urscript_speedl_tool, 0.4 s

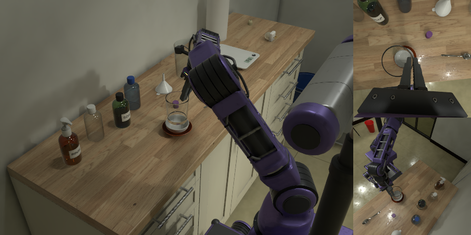R 23 728 1107, -26 94 20, 72 5 70, 5. Camera 857, 0 59 80, 100 1 0

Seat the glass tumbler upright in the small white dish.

speedl(in_tool([-0.005, 0.003, 0.020, 0.00, 0.00, 0.00]), a=5)
rq_move(255)
